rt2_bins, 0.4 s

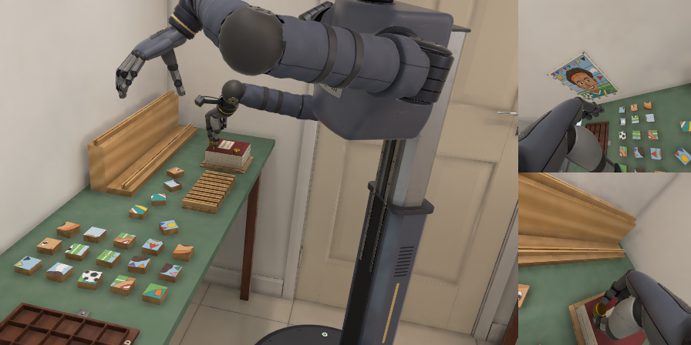R 285 -511 874, 0 0 -100, 22 -97 0, 8, tips 16 30 124, 15 61 125, 7 45 63, -10 43 56, -22 42 50. L 508 -29 1182, 0 0 -100, -100 0 0, 96, tips 15 12 123, 21 -106 124, 4 -106 125, -13 -107 122, -28 -104 102. Base. Camera 567 968 1470, -26 -87 -42, -96 25 8

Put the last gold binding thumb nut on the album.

0 128 128 120 128 128 128 255 128 128 128 128 128 128 128 128 128 128 128 128 128 128 128 128 128 128 128 128 128 0 128 128 128 128 128 128 128 128 128 128 128 128 128 128 128 128 128 128
